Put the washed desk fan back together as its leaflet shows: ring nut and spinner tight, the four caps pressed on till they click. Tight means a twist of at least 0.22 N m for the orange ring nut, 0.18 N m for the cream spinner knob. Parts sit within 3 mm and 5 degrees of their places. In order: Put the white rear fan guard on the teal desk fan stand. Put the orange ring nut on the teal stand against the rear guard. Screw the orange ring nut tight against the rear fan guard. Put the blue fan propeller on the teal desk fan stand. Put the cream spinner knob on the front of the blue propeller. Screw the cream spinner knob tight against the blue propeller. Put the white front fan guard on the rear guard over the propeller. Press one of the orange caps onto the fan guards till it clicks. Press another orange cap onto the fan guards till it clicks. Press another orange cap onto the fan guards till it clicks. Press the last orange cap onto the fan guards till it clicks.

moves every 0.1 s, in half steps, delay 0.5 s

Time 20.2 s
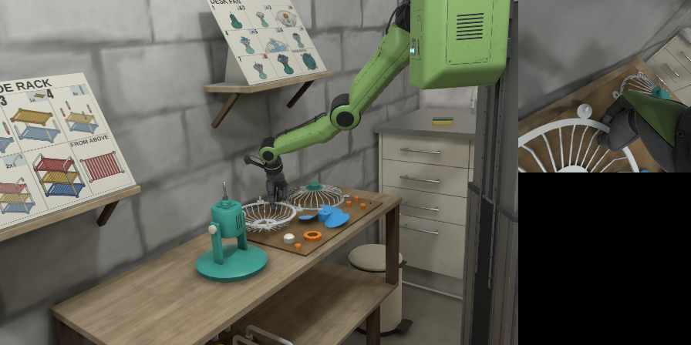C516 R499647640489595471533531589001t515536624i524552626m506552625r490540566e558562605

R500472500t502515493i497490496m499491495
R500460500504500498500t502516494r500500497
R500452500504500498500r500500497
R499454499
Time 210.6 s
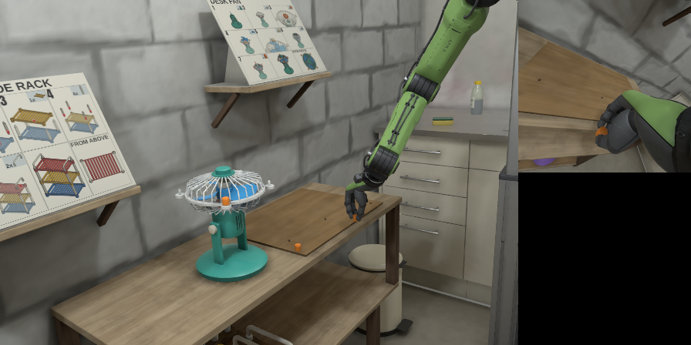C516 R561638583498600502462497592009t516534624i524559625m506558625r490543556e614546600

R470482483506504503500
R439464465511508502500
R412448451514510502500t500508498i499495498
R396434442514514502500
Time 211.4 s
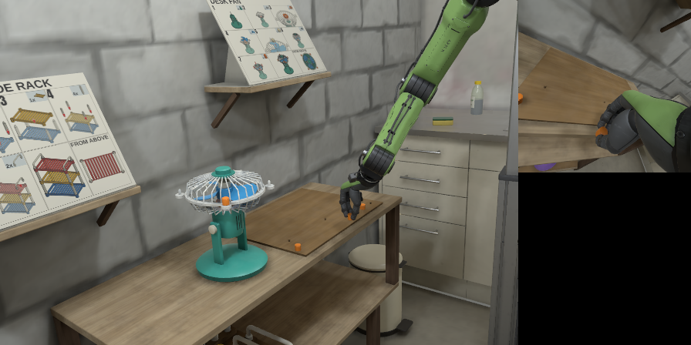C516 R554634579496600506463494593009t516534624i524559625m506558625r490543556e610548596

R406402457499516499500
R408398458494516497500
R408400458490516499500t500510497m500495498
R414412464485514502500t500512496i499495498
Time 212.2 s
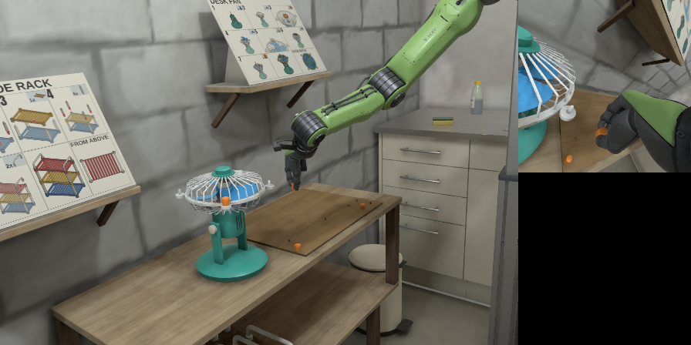C516 R514601558499599515484485598009t516534624i524559625m506558625r490543556e577540565

R499500499t500507498i499496499m500496498r500501500
hold
R500500500500500503500
R497504503
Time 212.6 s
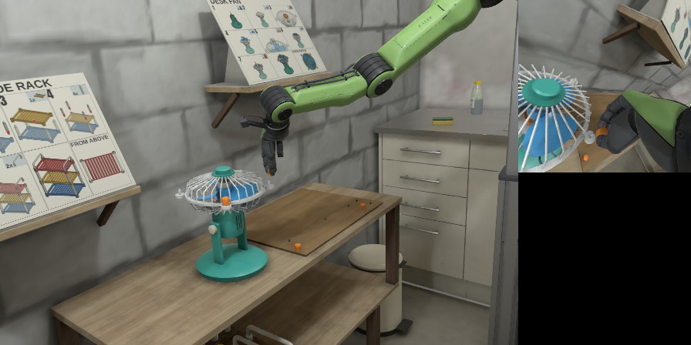C516 R499588551500600505491495600009t515534624i524559625m506558625r490543556e568531554

R496506504500500503500
R496508504
R500508503
R500510500500498500500
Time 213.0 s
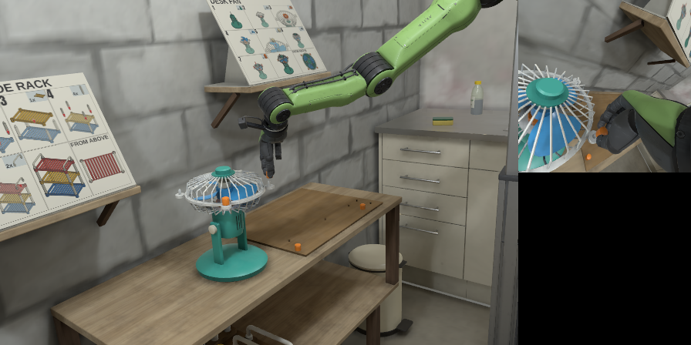C516 R497589551499600503491497600009t515534624i524559625m506558625r490543556e568531553

R501510499
hold
R500502500500500500500
hold
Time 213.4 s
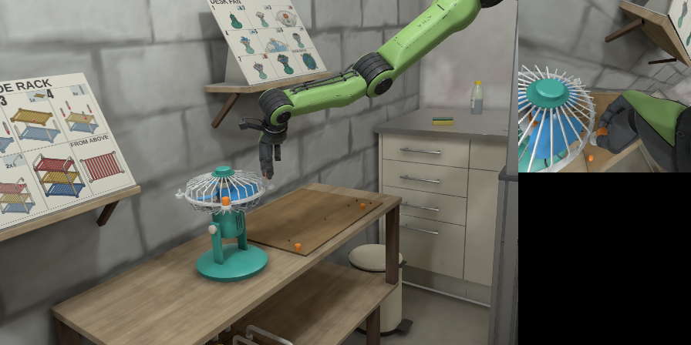C516 R496590552498600503491497600009t515534624i524559625m506558625r490544556e568531554

hold
R500506497t501510497i499495498m500495498
R499512499499498501500t502518494i498491497m500491497r500499501
R499516499t503524491i498488496m499488495
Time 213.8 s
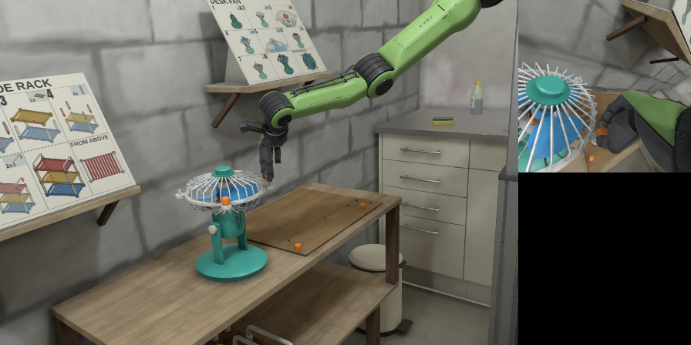C516 R497592552497600502490498599009t515534624i524559625m506558625r490544556e568531554

R499514499499498499500t504526489i497486495m499486493
R500512497499498499500t504524490i497487495r500500499
R500510497t503518493i497490496m500489495
R501512499t503520492i498489496
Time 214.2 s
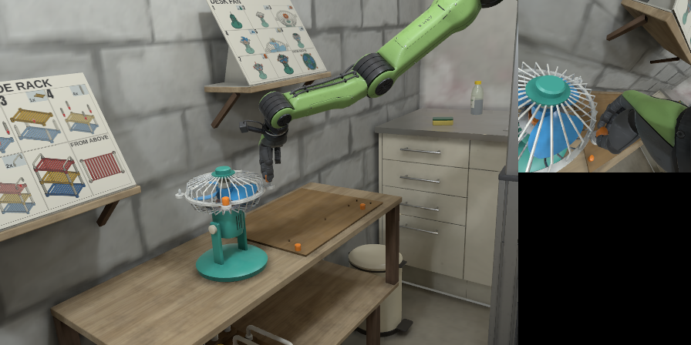C516 R497592552498600502490498599009t515534624i524559625m506558625r490544556e568531554

R499514499t503522491i498488495m500488494
R499514499500498500500t503524490i498487495m500487494
Ri498487495m499486494
Rm499487494
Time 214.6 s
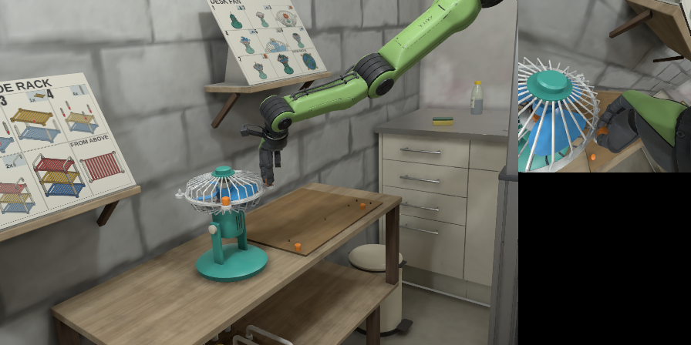C516 R496595552498600501489499599007t515536623i523558625m506558625r490543556e568531553

hold
Rt502521491i497488495m501488494
R500504497t502520492i497489496m501488495
R499498499500502500500t502519493m500489495
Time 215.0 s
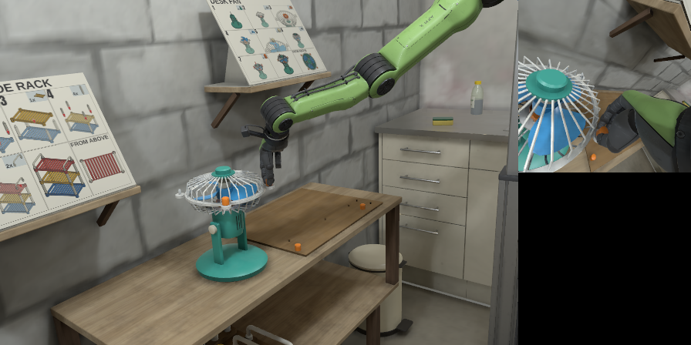C516 R497595552497600501488499599005t516537623i523557625m506557624r490543556e568532553

R497496497t501519493m499489495
R497494497500500500500t501518493m499490495
Rt501517494i498489496
hold
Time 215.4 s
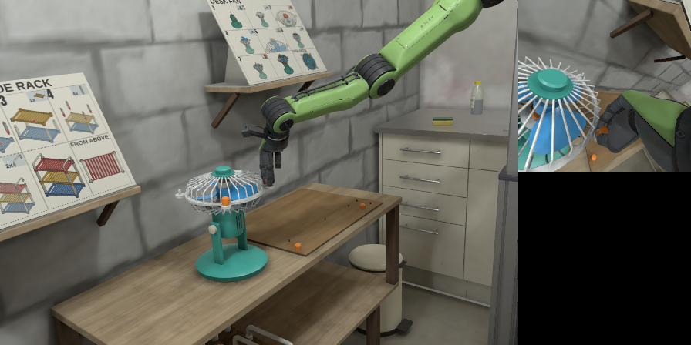C516 R497595552497600501488499599006t515536624i524557625m505557625r490543556e568532553

Ri498490496
hold
Rt501512496i498493498m500493497
Rt500504499i499497499m500497499
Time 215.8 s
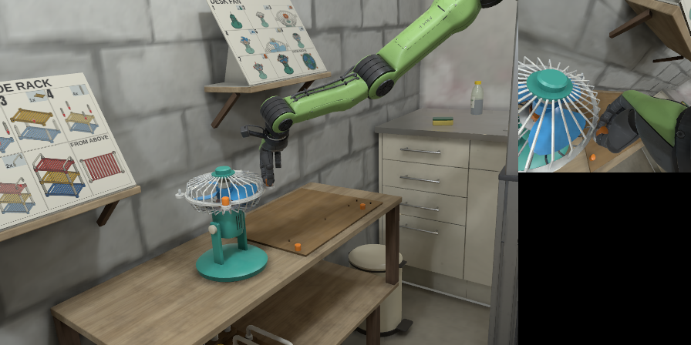C516 R497595552498600502488498599007t515536624i524558625m506558626r490543556e569532553

Rt500499500i500501500m500501500
Rt500498500i500502500m500502500
Rt500497500i500503500m500503500
Rt500496500i500504500m500504500
Rt500493500i500508500m500509499r500498504
Ri500506500m501509499r500497506
Rm501505499r500498508
Rm501500500
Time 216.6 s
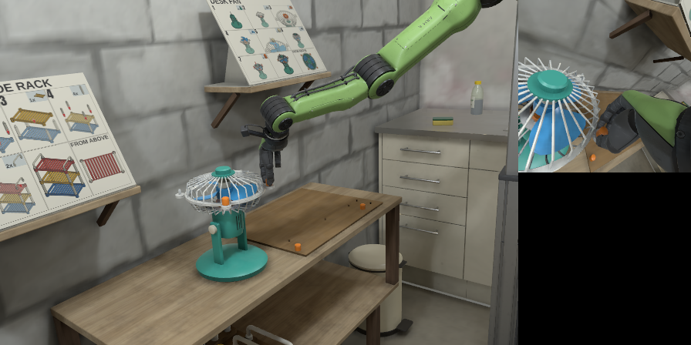C516 R496595552497600501488498599011t515533624i524560626m505559626r490543556e569532553

R501496501r500500504
R500480500501504499500
R504464501504504498500r500500502
R525474515511502500500
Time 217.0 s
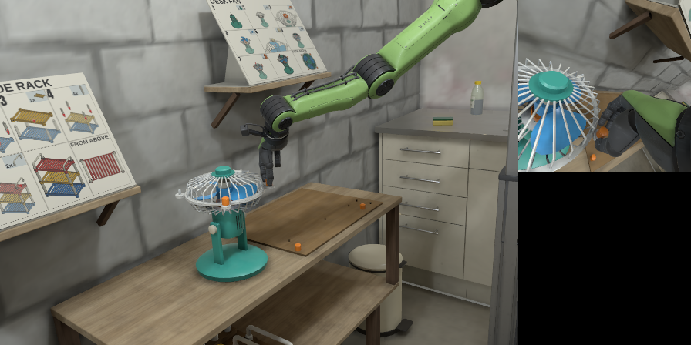C516 R496594551497600501488498599025t515527624i524567626m506568625r490541559e568532553

R549500532518500498500
R566538553521496501500
R573568568520490502500
R572582575516488504500
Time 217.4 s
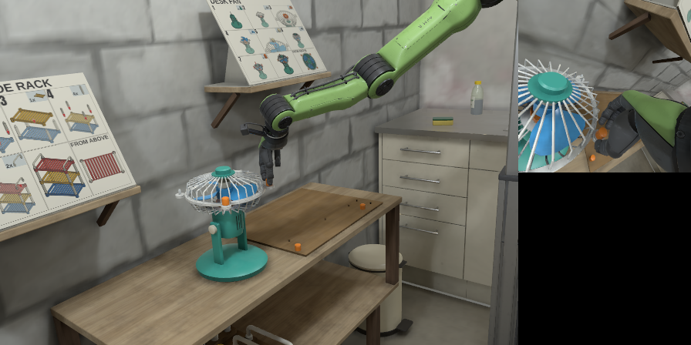C516 R496594552497600502488498599027t515526624i524568626m507568625r490540565e568531554

R569582578512488505500
R571578579509488505500
R574576582506488505500
R578570583503488506500
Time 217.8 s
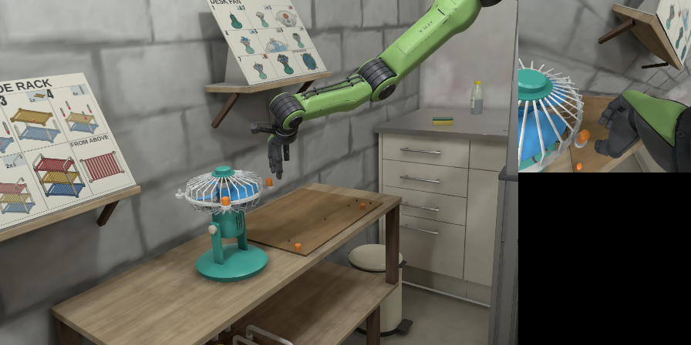C516 R505593558497599513489487598027t515526624i524568626m507568625r490540566e573536563

R580566585500488503500
R583562588497490503500
R584556589494490503500
R585550590490490502500
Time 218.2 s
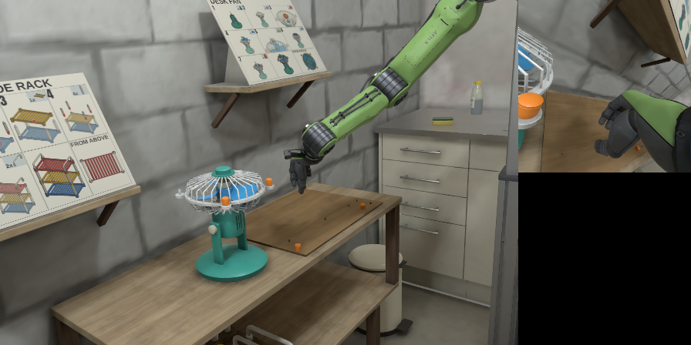C516 R518608573493597522482477596027t515526624i524568626m507568625r490540566e586543579

R585544590489490500500
R590538591486492498500
R591532593484494496500
R593526591483496495500
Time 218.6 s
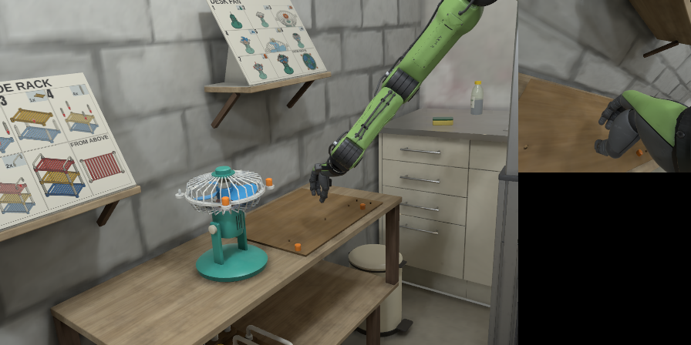C516 R537624593487597522473475593027t515526624i524568626m507568625r490540566e599543596

R591520587481498494500
R578512572483500495500
R559506554486500495500
R531502529
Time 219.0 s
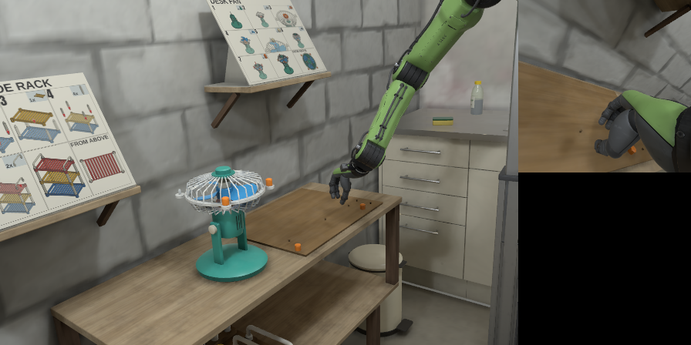C516 R555633613486598513467483593027t515526624i524568626m507568625r490540566e610536611

hold
R501500499
hold
hold
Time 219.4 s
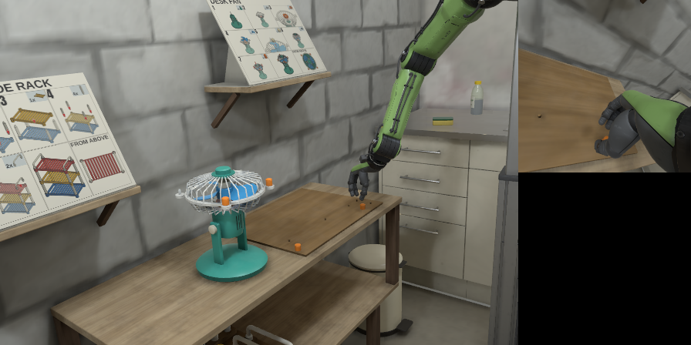C516 R573638630489599500465496593027t515526624i524568626m507568625r490540566e619526621

hold
hold
hold
hold
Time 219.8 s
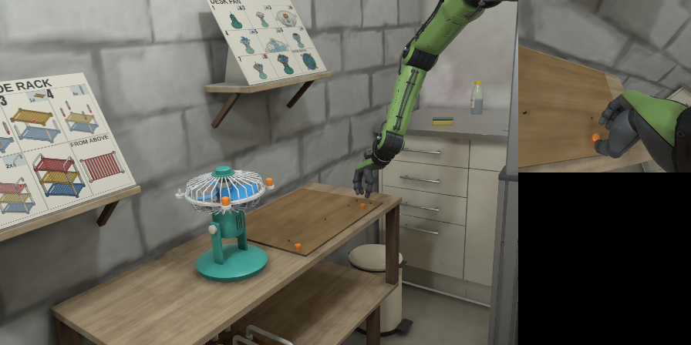C516 R577638634490599497464500593027t515526624i524568626m507568625r490540566e621524623

R499516504500502500500t500496500i500503500m500503500
R499532507500504500500
R499540507500504500500m500503500
R497538503501504499500
R499534501501504499500
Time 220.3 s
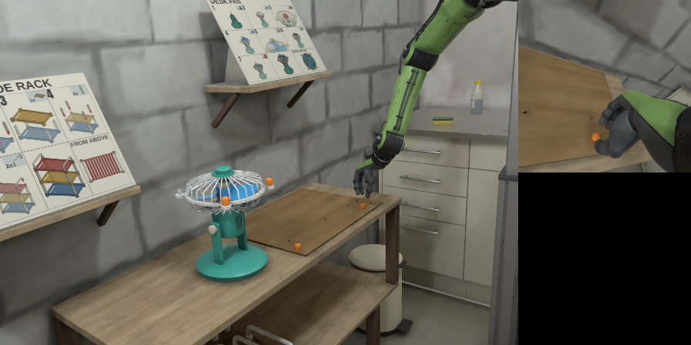C516 R577638634490599497464499593027t515526624i524568626m507568625r490540566e621524623

R500528500500504500500
R500516500
hold
hold
